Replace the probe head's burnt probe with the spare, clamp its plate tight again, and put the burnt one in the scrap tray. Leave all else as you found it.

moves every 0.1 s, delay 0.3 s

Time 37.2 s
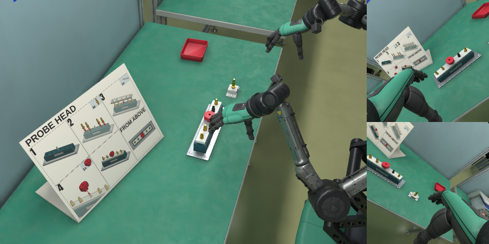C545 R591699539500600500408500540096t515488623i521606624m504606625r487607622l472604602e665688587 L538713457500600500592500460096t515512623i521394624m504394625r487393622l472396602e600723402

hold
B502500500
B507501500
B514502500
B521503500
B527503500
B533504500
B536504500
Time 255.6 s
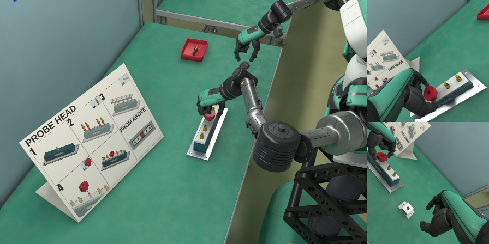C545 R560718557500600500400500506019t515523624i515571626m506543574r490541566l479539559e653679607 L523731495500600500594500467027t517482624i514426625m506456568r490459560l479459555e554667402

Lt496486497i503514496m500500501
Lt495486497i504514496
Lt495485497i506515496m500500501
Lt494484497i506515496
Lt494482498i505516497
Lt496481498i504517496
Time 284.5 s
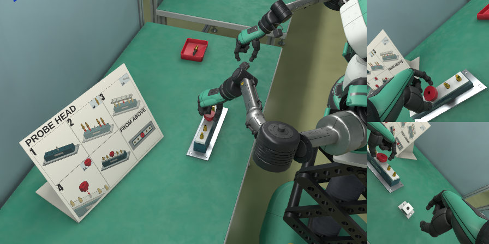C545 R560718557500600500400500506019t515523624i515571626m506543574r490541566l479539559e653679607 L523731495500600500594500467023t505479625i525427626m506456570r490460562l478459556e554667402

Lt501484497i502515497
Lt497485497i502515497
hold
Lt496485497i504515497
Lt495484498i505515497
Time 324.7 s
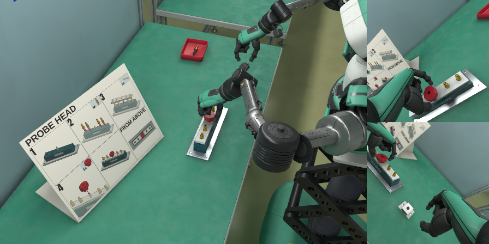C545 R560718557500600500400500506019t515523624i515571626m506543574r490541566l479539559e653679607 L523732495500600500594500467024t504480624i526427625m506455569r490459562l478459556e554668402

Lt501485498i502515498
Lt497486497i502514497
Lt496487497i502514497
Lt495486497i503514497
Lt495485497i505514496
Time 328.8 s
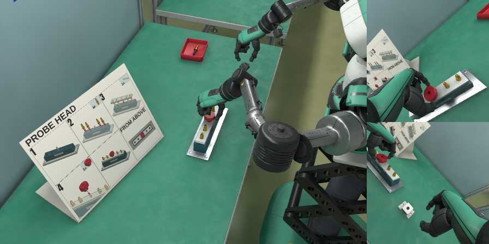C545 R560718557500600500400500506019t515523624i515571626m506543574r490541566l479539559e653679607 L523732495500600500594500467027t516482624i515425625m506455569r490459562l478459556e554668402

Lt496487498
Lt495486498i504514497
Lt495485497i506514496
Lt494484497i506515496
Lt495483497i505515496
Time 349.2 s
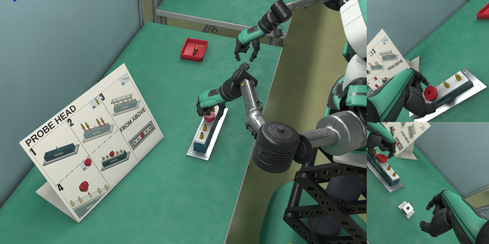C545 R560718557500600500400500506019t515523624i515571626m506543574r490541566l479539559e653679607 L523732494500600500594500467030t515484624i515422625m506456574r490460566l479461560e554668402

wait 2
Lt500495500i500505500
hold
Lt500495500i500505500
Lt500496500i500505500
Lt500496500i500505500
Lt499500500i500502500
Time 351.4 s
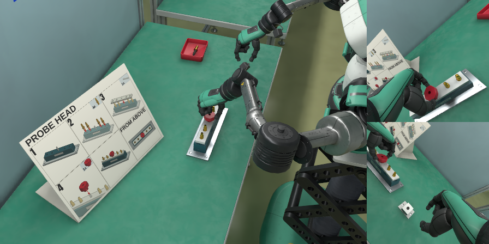C545 R560718557500600500400500506019t515523624i515571626m506543574r490541566l479539559e653679607 L523732494500600500594500467020t515478624i516429625m507456565r490459557l478459552e554668402

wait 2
L500499500500503500500r499498500
L500500500500510500500
L500500500500515500500
L500499500500517499500
L500499500500517499500
L501500501500517500500t496487497i502514497
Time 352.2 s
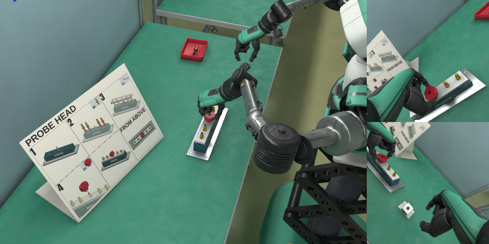C545 R560718557500600500400500506019t515523624i515571626m506543574r490541566l479539559e653679607 L523732494500600500593500462021t516478624i515429625m507455563r490457556l478458551e555668401

L501500501500515500500t493487497
L501499500500511500500
L499499499500495500500
hold
L499500498
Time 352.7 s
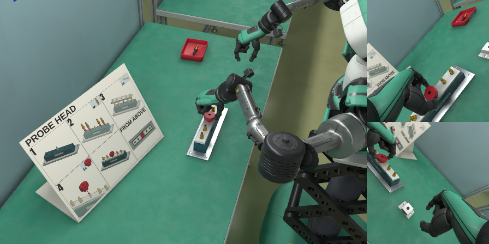C545 R560718557500600500400500506019t515523624i515571626m506543574r490541566l479539559e653679607 L524732495500600499578499438021t520478624i515429625m507455563r490457556l478458551e557670396

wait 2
L500500499500500500500t497493499i501508499
Lt500499500i500501500
Lt500501500i500499500
Lt500502500i500499500
Lt499502500i500498500
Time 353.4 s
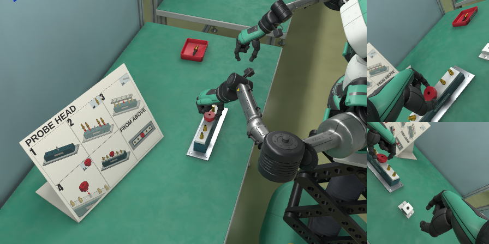C545 R560718558500600500400500506019t515523624i515571626m506543574r490541566l479539559e653679607 L524732495500600500581500441021t517478624i515429626m507455563r490457556l478458551e556670396

Lt499503500i500498500
Lt500504500i500496500
Lt499502500m500501503r500501502l500501501
Lt499501500m500500506r500502506l501503503
Lt498501500m500500506r500501504l500501504
Lm500500506r501503504l500501503
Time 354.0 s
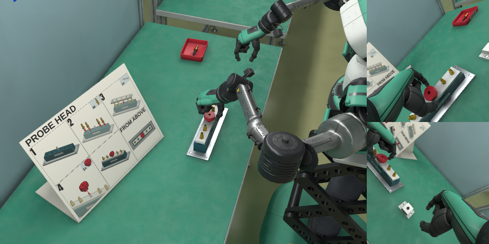C545 R560718557500600500400500506019t515523624i515571626m506543574r490541566l479539559e653679607 L524732495500600500581500441029t517483624i515424626m507455563r490457556l478458551e557670396

Lm500501505r500501504l501501505
Lr500501504
Lm500500502r500500502l501500504
Lr500500502
Lr500500501l500500501
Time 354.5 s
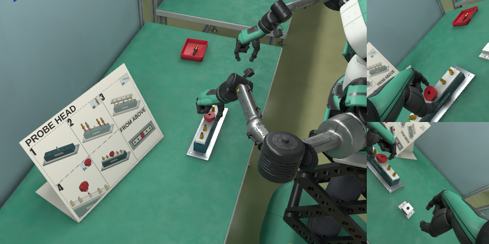C545 R560718557500600500400500506019t515523624i515571626m506543574r490541566l479539559e653679607 L524732495500600500581500441030t516484624i515423626m507457573r490460564l479461558e557670396

hold
hold
L500499500500499500500
L500499500500498500500
hold
L500500499
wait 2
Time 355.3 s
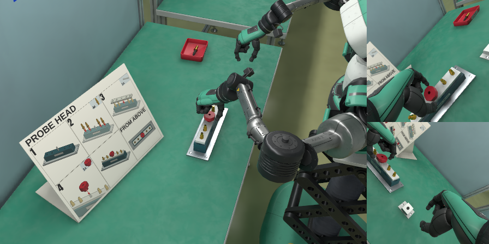C545 R560718557500600500400500506019t515523624i515571626m506543574r490541566l479539559e653679607 L524732495500600500582500443030t516484624i515423626m507456574r490460566l479461560e556670397

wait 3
Lt499495500i500506500
hold
Lt500495500i500506500
Lt500496500i500501500
Lt500501500i500503500
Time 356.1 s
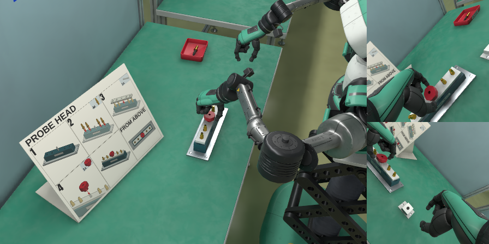C545 R560718557500600500400500506019t515523624i515571626m506543574r490541566l479539559e653679607 L524732494500600500582500443024t515480624i515426626m507456574r490460566l479461560e557670396

Lt501496499i501507498r500500499l500500499
Lt501491498i501512497m500500497r500500497l501500497
Lt501487498i502515497
Lt501488498m500500497r500500497l501499497
Lm500500497r500500497l501500497
Li501514497m500500497r500500497l500500498
Lm500500497r500500497l500500498
hold
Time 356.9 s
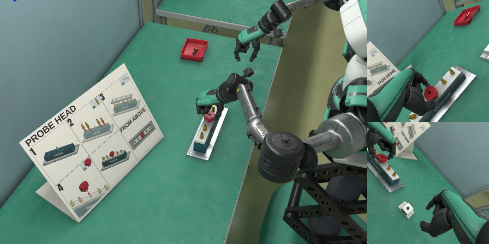C545 R560718557500600500400500506019t515523624i515571626m506543574r490541566l479539559e653679607 L523732495500600500582500443021t515478624i516429626m507456570r490460562l479461556e556670396

Lm500500497r500499497l500499498
hold
Lm500500497l500499498
hold
Lm500499498r500499499l500499499
hold
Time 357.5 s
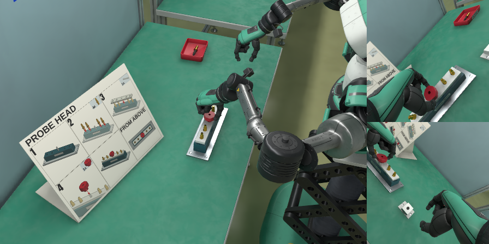C545 R560718557500600500400500506019t515523624i515571626m506543574r490541566l479539559e653679607 L523732495500600500582500443021t515478624i515429626m507456565r490459557l479460552e557670396

hold
L500499500500502500500r499498499
L500499500500506500500
L500499500500510500500
L500500499500511500500
L501500500500512500500
L501499500500512500500
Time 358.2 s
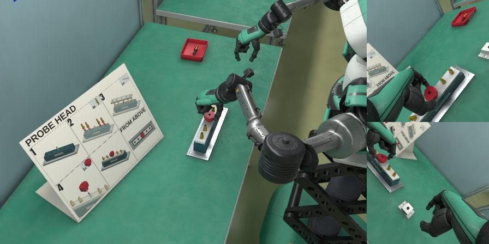C545 R560718557500600500400500506019t515523624i515571626m506543574r490541566l479539559e653679607 L523732495500600500579499438021t516478624i515429626m507455563r490457556l478458551e557670396

L500499500500512500500t497489497
L500500500500512500500
L501500500501512500500
L501499500501510500500
L500499500500508500500t495489498
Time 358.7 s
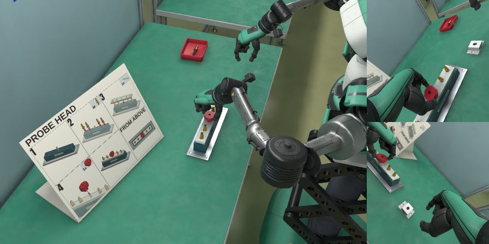C545 R560718557500600500400500506019t515523624i515571626m506543574r490541566l479539559e653679607 L523732495500600499565499424021t518478624i514429625m507455563r490457556l478458551e558672394

L500499500500506500500
L500499500500505500500
L500500499500504500500
L500500499500504500500
L500499500500499500500t493489498i503514497
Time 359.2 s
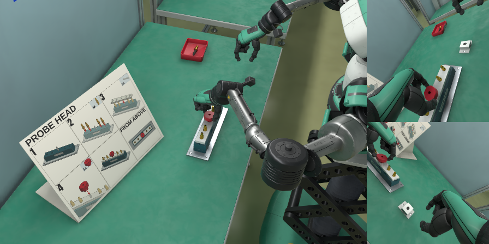C545 R560718557500600500400500506019t515523624i515571626m506543574r490541566l479539559e653679607 L523732495500600500553500415021t518478624i514429625m507455563r490457556l478458551e558673393

hold
hold
hold
hold
Lt496493498i501508498
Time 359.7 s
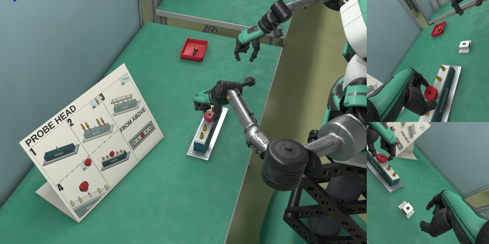C545 R560718557500600500400500506019t515523624i515571626m506543574r490541566l479539559e653679607 L523732495500600499553500415022t516479624i514429625m507455563r490457556l478458551e558673393

Lt499499500i500501500
Lt500501500i500499500
Lt500501500i500499500
Lt500502500i501498500
Lt500502500i501498500
Lt499505500i500495500m500501503r500502502l500501501
Lt499503500i500496500m500501506r500501504l500501503
Lt499501500m500500506r500503505
Lm500500506r500501506l501501505
Lm500500505r500500504
Lt499500500m500501504r500499503l500500503
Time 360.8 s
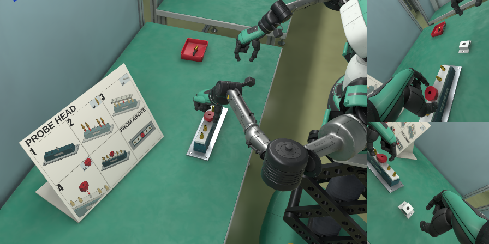C545 R560718557500600500400500506019t515523624i515571626m506543574r490541566l479539559e653679607 L523732495500600500553500415030t516484625i515423626m507456567r490459559l478459553e558673393

Lr500500502l500500502
Lr500500502
hold
Lr500500501l501500501
hold
L501500500500502500500
L501501500500504500500
L500501500500507500500
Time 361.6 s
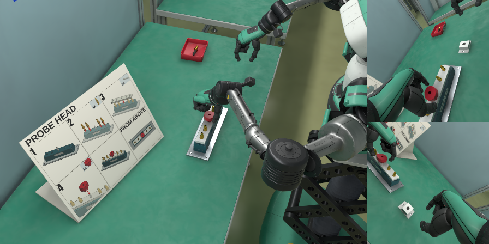C545 R560718557500600500400500506019t515523624i515571626m506543574r490541566l479539559e653679607 L523732495500600500553500415030t515484625i515422626m507457574r490459566l479460559e558673393

L500502500501508500500
L500502500501508500500
L501502500500507500500
hold
hold
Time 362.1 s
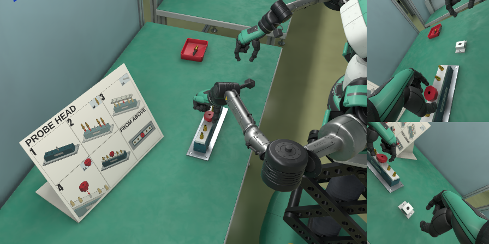C545 R560718557500600500400500506019t515523624i515571626m506543574r490541566l479539559e653679607 L523732495500600500546500411030t515484625i515422626m507457574r490459566l479460559e558673393

hold
Lt500495500i500505500
hold
Lt500495500i500506500
Lt500495500i500506500
Lt500497499i500504499
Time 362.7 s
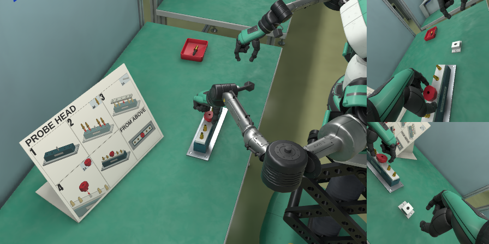C545 R560718557500600500400500506019t515523624i515571626m506543574r490541566l479539559e653679607 L524733495500600500540500408026t515482625i515425626m507457574r490459566l479460559e558674393

Lt501484496i502516496m500500499r500500498l500500499
Lt503471491i504528490m500500497r500500497l500500497
L500499499t503465488i505534487r500500497
Lt504466488m500500497r500500497l501500498
Lt504466488i505534487m500500497r500500497l501499498
Li503535486m500500497l501499498
L500499500m500500497r500500497l500500498
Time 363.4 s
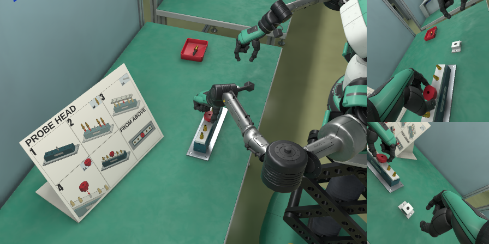C545 R560718557500600500400500506019t515523624i515571626m506543574r490541566l479539559e653679607 L523733495500600500540500408019t515477624i517429625m507457571r490459563l479460557e558674392

Lm500500497l500500498
hold
L500499500500501500500i506534486m500500497r500499498l500499498
L500499500500503500500
L500499499500504500500
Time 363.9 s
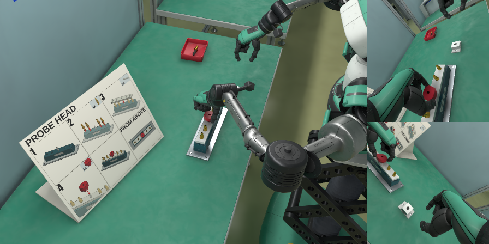C545 R560718557500600500400500506019t515523624i515571626m506543574r490541566l479539559e653679607 L524733495500600500540500408019t514477624i515430625m507457566r490460559l479460553e558674393

L500499499500504500500m500498499r500499498l500499499
L500499499500503500500
L500499500500503500500
L500499500501503500500
L500499500501504500500
